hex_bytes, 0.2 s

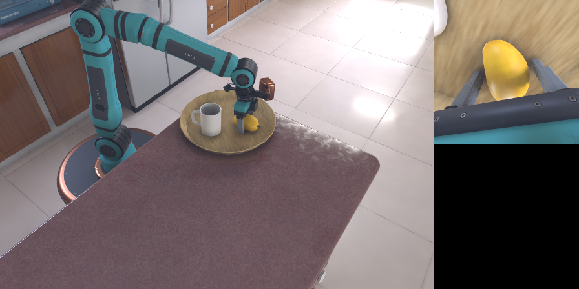R 100 879 999, 7 100 -3, 45 0 89, 86. Camera 901, -1 71 71, 100 2 0

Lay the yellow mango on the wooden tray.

7EF808663804848801381
